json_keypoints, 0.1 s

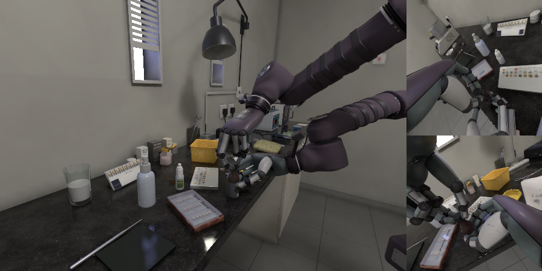R 333 580 804, -17 87 -46, 98 19 0, 27, tips 15 17 139, 21 59 141, 4 59 141, -13 53 136, -27 55 121. L 329 586 857, 0 0 -100, 38 -92 0, 15, tips 16 -27 139, 23 -57 140, 7 -57 140, -9 -37 58, -23 -35 52. Camera -154 770 1055, 95 -19 -23, -19 -98 2
{"right": {"points": [353.1, 475.0, 858.6, 310.0, 575.4, 803.7, 355.7, 584.3, 803.9], "thumb": [15.3, 17.4, 139.3], "index": [21.4, 59.4, 141.1], "middle": [3.8, 58.7, 141.0], "ring": [-12.5, 53.3, 136.5], "little": [-27.3, 54.5, 120.9]}, "left": {"points": [329.9, 585.6, 976.6, 336.0, 570.1, 856.5, 322.9, 602.1, 856.7], "thumb": [15.7, -27.4, 139.0], "index": [23.3, -56.6, 139.8], "middle": [7.0, -57.2, 139.5], "ring": [-8.9, -36.7, 57.7], "little": [-23.3, -35.4, 51.7]}}

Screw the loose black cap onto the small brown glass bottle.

{"right": {"points": [353.1, 475.1, 858.3, 317.2, 577.0, 803.6, 348.4, 583.1, 803.7], "thumb": [16.4, 39.0, 134.4], "index": [20.2, 47.0, 136.3], "middle": [4.1, 51.8, 138.1], "ring": [-12.5, 51.3, 135.3]}, "left": {"points": [329.3, 585.2, 976.4, 332.7, 576.4, 856.4, 325.1, 594.9, 856.5], "thumb": [17.4, -52.9, 130.7], "index": [20.9, -44.1, 134.8], "middle": [5.9, -41.5, 131.2], "ring": [-8.9, -36.0, 57.9], "little": [-23.4, -35.4, 51.6]}}
